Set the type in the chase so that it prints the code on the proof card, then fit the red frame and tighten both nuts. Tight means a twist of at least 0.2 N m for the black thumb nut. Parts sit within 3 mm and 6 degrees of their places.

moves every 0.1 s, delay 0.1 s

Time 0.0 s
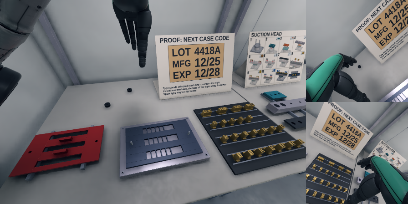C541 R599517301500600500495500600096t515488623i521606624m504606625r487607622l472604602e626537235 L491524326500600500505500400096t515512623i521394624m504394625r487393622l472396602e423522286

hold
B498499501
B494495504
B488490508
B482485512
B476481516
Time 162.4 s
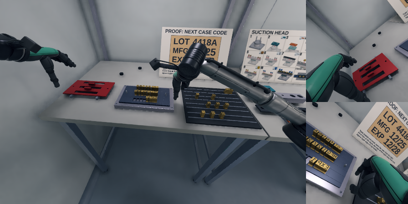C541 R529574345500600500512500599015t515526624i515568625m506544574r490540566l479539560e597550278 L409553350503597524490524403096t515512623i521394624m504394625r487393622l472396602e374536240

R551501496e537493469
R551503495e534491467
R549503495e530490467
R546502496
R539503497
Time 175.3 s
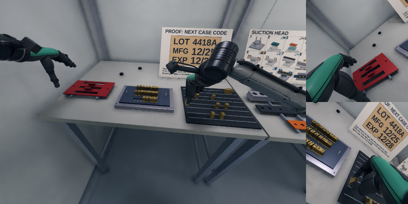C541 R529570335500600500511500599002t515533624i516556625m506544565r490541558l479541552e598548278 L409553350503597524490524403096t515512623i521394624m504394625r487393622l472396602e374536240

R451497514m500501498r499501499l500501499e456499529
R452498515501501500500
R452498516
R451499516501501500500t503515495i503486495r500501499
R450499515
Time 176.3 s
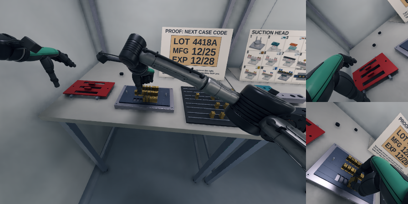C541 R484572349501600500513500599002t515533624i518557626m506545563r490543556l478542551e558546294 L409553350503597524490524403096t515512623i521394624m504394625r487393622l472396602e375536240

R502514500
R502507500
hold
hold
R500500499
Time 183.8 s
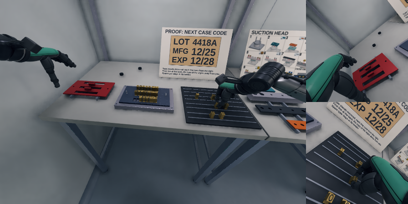C541 R574583342500600500510500599002t515535624i516560625m506544574r490540565l479539559e622542248 L409553351503597524490524403096t515512623i521394624m504394625r487393622l472396602e374536240

R500496500m500500497r500500497l501501497
R501491500t501514495m500500497r500500497l501501497
R500482500m500500497
R499475500m500500497r500500497l500500498
R488472500
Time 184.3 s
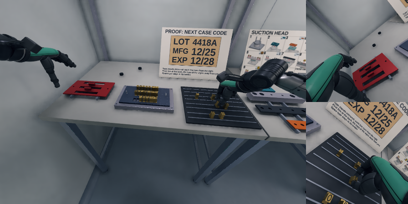C541 R574579342500600500510500599001t515536624i516560625m507544569r490540561l479540554e622541248 L409553351503597524490524403096t515512623i521394624m504394625r487393622l472396602e374536240

R471474502m500500497r500501497l500500498
R456481503e483507533
R448490504e478507538
R445497504500501500500t502513496i502486495m500500497r499501499l500501499
R445500505
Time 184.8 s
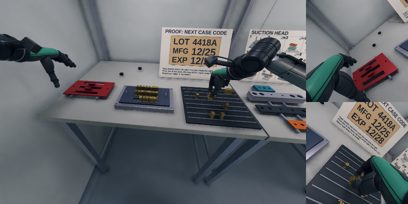C541 R556569343500600500510500599001t515536624i516560625m507544565r490541558l479540552e613544264 L409553350503597524490524403096t515512623i521394624m504394625r487393622l472396602e374536240

R447499505500501500500
R448499505m500501499r500501499l500501499
R447499505
R446500505500501500500e460500530
R446499505e459497527
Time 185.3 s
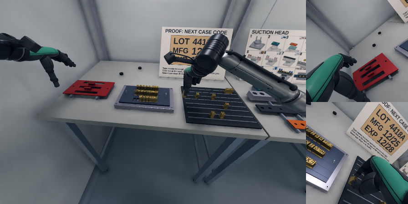C541 R528569345500600500512500599002t515536624i516559625m507545563r490542556l478542551e594547281 L409553350503597524490524403096t515512623i521394624m504394625r487393622l472396602e374536240

R447499506
R447500505
R446500503500501500500
R447500502
R449499503
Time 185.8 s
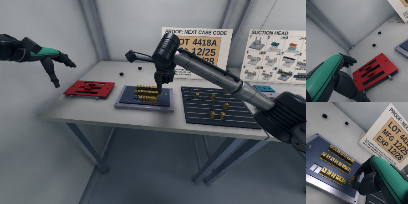C541 R501570348500600499513501599002t515536624i516559625m507545563r490542556l478542551e570546292 L409553351503597524490524403096t515512623i521394624m504394625r487393622l472396602e374536240

R455500503e460493508
R460504502e466494505
R472510502
R486517501501500501500
R497517500
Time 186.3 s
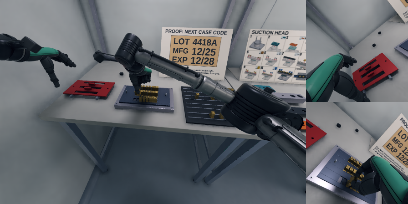C541 R481572349501600499513501599002t515536624i516559625m507545563r490542556l478542551e555545294 L409553350503597524490524403096t515512623i521394624m504394625r487393622l472396602e375536240

R501513499
R501507500
R501503500
hold
hold
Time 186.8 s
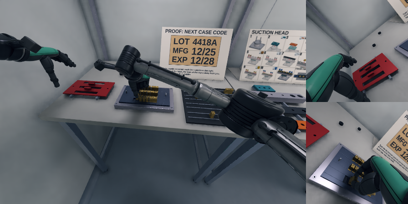C541 R481577349500600500514500599002t515536624i516559625m507545563r490542556l478542551e556547294 L409553350503597524490524403096t515512623i521394624m504394625r487393622l472396602e374536240

hold
R500500498
R499502498500499500500
R499504498
R500506499
R500506500
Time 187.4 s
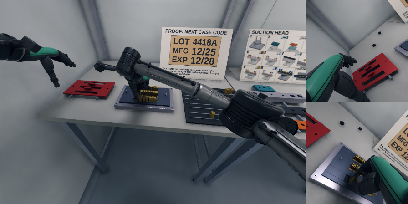C541 R481579349500600500513500599002t515536624i516559625m507545563r490542556l478542551e556548293 L409553350503597524490524403096t515512623i521394624m504394625r487393622l472396602e374536240

R499506501
hold
R499501500
hold
hold
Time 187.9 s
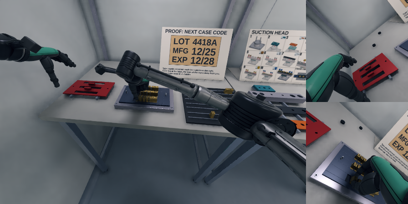C541 R481580349500600500513500599002t515536624i516559625m507545563r490542556l478542551e556549293 L409553350503597524490524403096t515512623i521394624m504394625r487393622l472396602e374536240

Rt501507498i501493498
R500500499t501500500i500500501
Rt500499500i500501500
Rt500498500i500501500
Rt500498500i500501499
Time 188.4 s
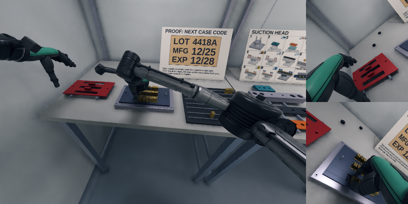C541 R481580349500600500513500599005t515534624i515562626m507545563r490542556l478542551e556549293 L409553350503597524490524403096t515512623i521394624m504394625r487393622l472396602e374536240

Rt500497500i500502500
Rt500492500i499507500m500498503r500499504l500499503
Rm500499504
Rm500499507r500497504l501498506
Ri500501500r500499505
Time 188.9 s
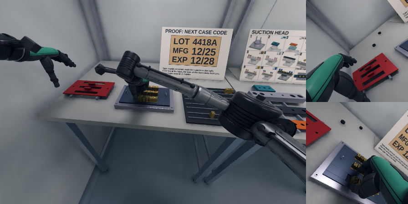C541 R481580349500600500513500599015t515526624i515568626m507544567r490540560l478540555e556549293 L409553350503597524490524403096t515512623i521394624m504394625r487393622l472396602e374536240

Rl500500503
Rm499500502r500501503l500500502
Rm499500502r500500502l500500502
Rr500500502
R500496500m500500502
R500490500m500500502
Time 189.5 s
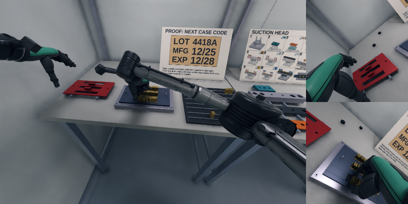C541 R481580349500600500513500599016t515525624i515569626m506543572r490540566l478539559e556549293 L409553350503597524490524403096t515512623i521394624m504394625r487393622l472396602e374536240

R503484501m500500502
R510479501m500500502
R524481502
R539490504e534496497
R550498505500499500500
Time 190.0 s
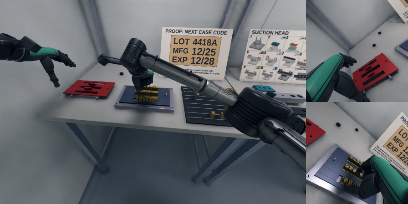C541 R490572350500600500513500599016t515525624i515569626m506543574r490540566l478539559e563546293 L409553351503597524490524403096t515512623i521394624m504394625r487393622l472396602e375536240

R553501505
R552503504
R551503504
R551504504e540501483
R553503505e539498481
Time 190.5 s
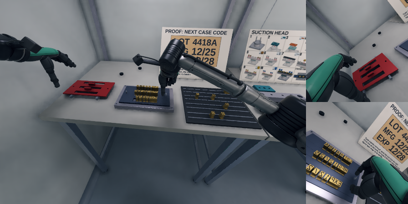C541 R516574352500600501512500599016t515525624i515569626m506543574r490540566l478539559e585548286 L409553351503597524490524403096t515512623i521394624m504394625r487393622l472396602e374536240

R554502505
R554501504500499500500
R554501504
R554502504
R553502505
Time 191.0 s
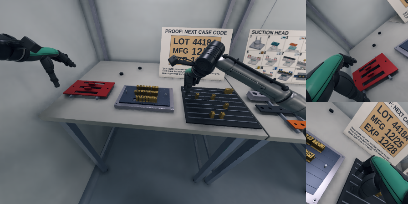C541 R544575355500600501511500599016t515525624i515569626m506543574r490540566l478539559e603548274 L409553351503597524490524403096t515512623i521394624m504394625r487393622l472396602e374536240

R552502506e523493478
R550502506e521492478
R548503504
R543504502
R536504502
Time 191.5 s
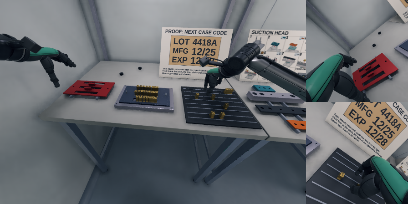C541 R568576357500600500511500599016t515525624i515569626m506543574r490540566l478539559e613545263 L409553351503597524490524403096t515512623i521394624m504394625r487393622l472396602e374536240

R525505501
R514506500
R506505499
R502503499
hold
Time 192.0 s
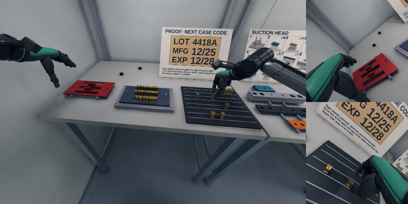C541 R576579357500600500511500599016t515525624i515569626m506543574r490540566l478539559e616545260 L409553351503597524490524403096t515512623i521394624m504394625r487393622l472396602e374536240

hold
hold
R499505500500499500500
R499510500500498500500
R499512499
R500509499
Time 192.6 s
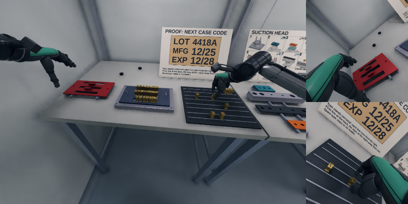C541 R576582357500600500509500600016t515525624i515569626m506543574r490540566l478539559e616546259 L409553351503597524490524403096t515512623i521394624m504394625r487393622l472396602e374536240

R500505499
hold
hold
Rt500503500i500496500
Rt500505500i500494500
Ri500494500
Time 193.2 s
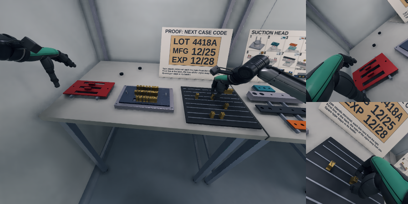C541 R576584357500600500509500600010t515529624i515565626m506543574r490540566l478539559e616546259 L409553351503597524490524403096t515512623i521394624m504394625r487393622l472396602e374536240

Rt500504500i500493500
Rt501504500i501494500
Rt500504500i501493500
Rt500504500i501493500
R500500500t500502499i500495498
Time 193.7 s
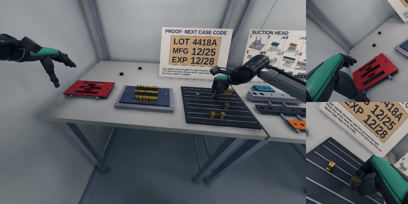C541 R576584357500600500509500600004t515532625i516558627m506543574r490540566l478539559e616546259 L409553351503597524490524403096t515512623i521394624m504394625r487393622l472396602e374536240

Rt501508497i502491496m500500498r500501498l500500499
Rt502514495i503487494m500500497r500500497l501500497
R500498500t502515495i503487495m500500497
R500493500i502486495m500500497r500500497
R499485500m500500497r500500497l501500498
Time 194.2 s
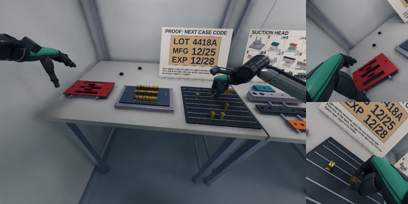C541 R576583357500600500509500600002t515533624i518557626m506543571r490540563l479539557e616546259 L409553351503597524490524403096t515512623i521394624m504394625r487393622l472396602e374536240

R497476499m500500497l500500498
R492470499m500500497r500500497l500500498
R476474498m500500497l500500498
R459483497e486498521
R447491496m500500497r500501498l500501498e481500525
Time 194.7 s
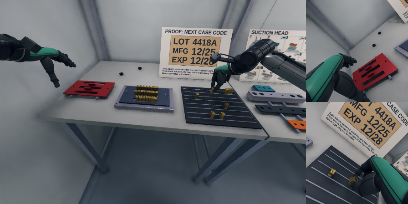C541 R566572357499600500509500600002t515533624i517557626m506544566r490540559l479540553e613544264 L409553351503597524490524403096t515512623i521394624m504394625r487393622l472396602e374536240

R444494495500501499500e478502527
R443498494e475504527
R445500495499501500500m500501498r499501499l500501499
R444499496
R443499495500501500500
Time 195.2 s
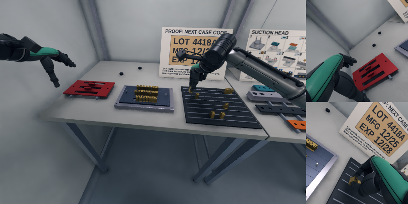C541 R538570354500600499511500599002t515533624i517557626m506544563r490541557l478541552e599546278 L409553351503597524490524403096t515512623i521394624m504394625r487393622l472396602e374536240

R443499495t503513496r500501499l500501499
R443499495e462499523
R443499495500501500500e459497522
R443498496e456496520
R444499497e455497517
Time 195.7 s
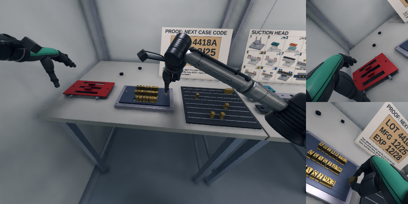C541 R509570352500600500512500599003t516533624i517557626m506545563r490542556l478542551e579546289 L409553351503597524490524403096t515512623i521394624m504394625r487393622l472396602e374536240

R446499497e455496513
R448500495e456496510
R450500495501501501500e457495507
R455502495
R462504497
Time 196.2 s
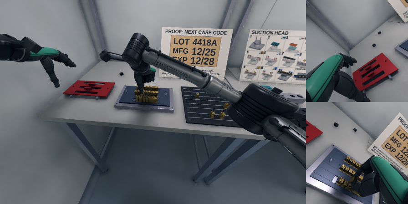C541 R481571350500600500513500599003t516533624i517557626m506545563r490542556l478542551e557544294 L409553351503597524490524403096t515512623i521394624m504394625r487393622l472396602e375536240

R477511498
R491517499
R499517499
R500511499
hold
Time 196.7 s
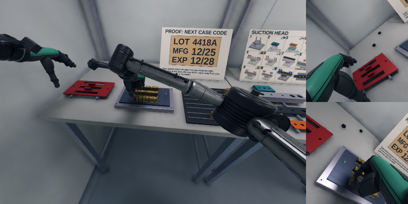C541 R476577349500600500513500599003t516533624i517557626m506545563r490542556l478542551e551547294 L409553351503597524490524403096t515512623i521394624m504394625r487393622l472396602e374536240

hold
hold
hold
R503500502
R505501503
hold
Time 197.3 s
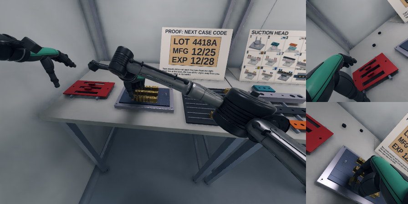C541 R477578350500600500513500599003t516533624i517557626m506545563r490542556l478542551e552547294 L409553351503597524490524403096t515512623i521394624m504394625r487393622l472396602e374536240

R501501500
R500503500
R500506500
R500507500
R500507500
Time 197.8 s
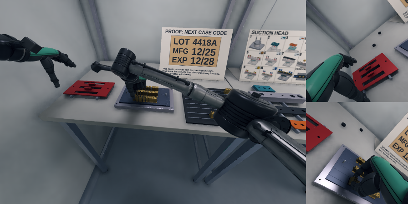C541 R477579350500600500513500599003t516533624i517556626m506545563r490542556l478542551e553548293 L409553351503597524490524403096t515512623i521394624m504394625r487393622l472396602e374536240

hold
hold
hold
hold
Lr500502500
Li501500500m501500500r500520501l501508504
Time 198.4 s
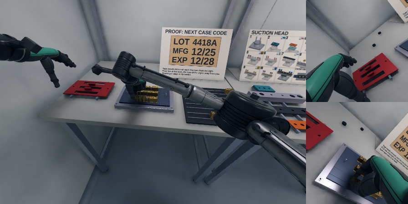C541 R477581350500600500513500599003t516533624i517556626m506545563r490542556l478542551e553549293 L409553351503597524490524403096t515512623i521394624m504394625r487394622l472396602e374536240

Li502500500m502500500r501552487l503537506
Li502500500r502562457l507561486
Lr502542447l506553460
Lr502514461l505526456
Lr501501487
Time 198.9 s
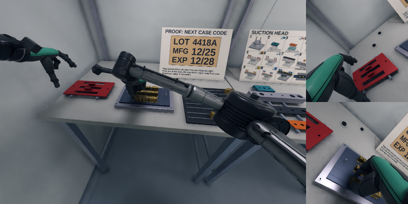C541 R477581350500600500513500599003t516533624i517556626m506545563r490542556l478542551e553549293 L409553351503597524490524403096t515512623i523394624m506394625r490460571l479462571e374536240

Lr500500498
Rt502510497i501490496r500501500 Lt500498501i501506501m500503500r500500497l500500495
Rt501503499i500497499 L500501501t500492501i501511501m500508500
Rt500499500i500501500r500499500 L500502503t500489501i500514501m500512500
R500499500t500499500i500501500r500499500 L500505504t500488501i500512500m500512500
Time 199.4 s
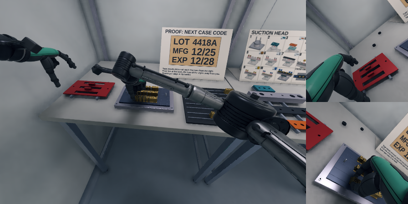C541 R477581350500600500513500599005t516531624i517558626m506545563r490542556l478542551e553549293 L409554351503597524490524403082t515503624i524408626m506404625r490460566l479461560e375536241

R500498500t500499500i500502500 L500506506t500488500i500504500m500512500
R500493500t500498500i500502500 L501508507t500495500i500504500m500505500
R502486499t500495500i499507500m500500502r500500501l500499501 L501509509t500495500i500503500m500505500
R506477497t500493500i499509500r500498503l501497503e505488503 L502510509t500496500i500502500m500502500
R514473495m500499507r500499506l501497504 L502510510t500486500i500505500m500506499r500499498l500499498
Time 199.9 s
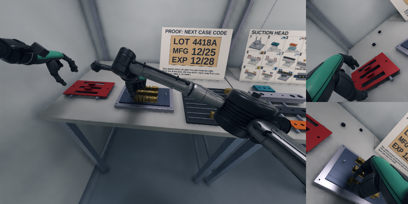C541 R478576350500600500513500599013t516526624i516564626m506545564r490541557l478541552e554546294 L409558355503597523490524403065t515494625i524414626m506413625r490460566l479461560e376538243

R529478490t499499500i499504500m500499504r500499504l501499505 L502511510t499500500i500500499m501500500r500499500l500500499
R543486486499499500500m500498505r500500503l500500503 L500511510t500492500i500506500m500505500r500500499l500500499
R550492484499498499500m500499504r500500502l500500502 L501511509t500505500i500499500m500499501r500500501l500500501
R552494485499497499500r500500502l500500502e551503488 L502510509
R551494484499496500500r500500502e551501484 L502510509m500498500
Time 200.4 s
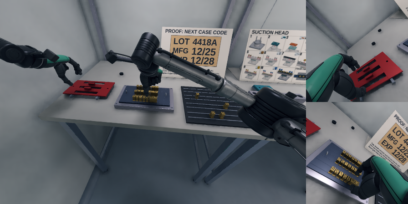C541 R499568343500600501511499599015t515525624i515568626m506542572r490540563l478539557e573546291 L410563360503597524490524403059t515489625i524416625m506416626r490460566l478461559e378540247

R550495483499496500500m500501502r500500502l500500502e550501481 L502511509
R550494482500496500500r500500502 L501511508
R551494482499496499500r500500502 L501511508
R552492483499496499500m500501501l501500501 L500511508
R552492482499496500500 L500513507
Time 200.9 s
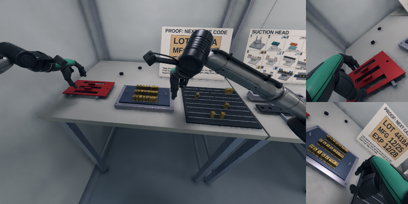C542 R524565335500600501504499600016t515525624i515568626m506543573r490540566l478539559e598546279 L411569364503597524490524403062t515491625i524415625m506415625r490460566l478461560e380542250

R553491481499496500500 L500514505
R552490480499496500500e543486454 L500514504
R550490481500497500500 L499513503
R546491483500497500500 L499511503
R539493487 L500509501
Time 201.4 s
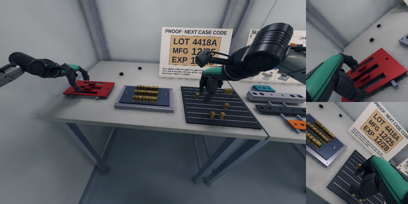C541 R550561325500600501497499600016t515525624i515568626m507544574r490540566l479539560e619540256 L410576367503597524490524403062t515491625i524415625m506415625r490460566l478461560e381545252

R533495490499498500500 L500506501
R525497493499498500500 L500504500
R518498494 L501503500
R510499497
hold
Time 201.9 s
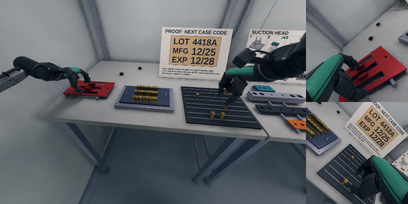C541 R562559322500600500495500600016t515525624i515568626m507544574r490540566l479539560e624535242 L411579367503597524490524403062t515491625i524415625m506415625r490460566l478461560e381546252

R500500500
hold
L500500499
L500503498
L500508497500499500500
